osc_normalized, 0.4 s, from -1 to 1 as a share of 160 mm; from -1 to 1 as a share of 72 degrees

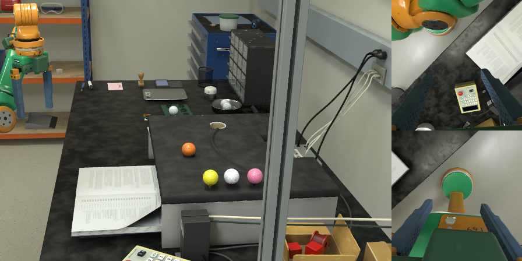R 227 28 234, 0 0 -100, 0 -100 0, 80. L 186 219 245, 3 -1 -100, -9 100 -1, 80. Camera 1220 -533 702, -54 75 -38, 80 60 3

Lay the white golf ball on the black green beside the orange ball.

[0.000, 0.000, 0.000, 0.000, 0.000, 0.000, -1.00, 0.254, 0.255, -0.042, -0.043, -0.149, 0.462, -1.00]
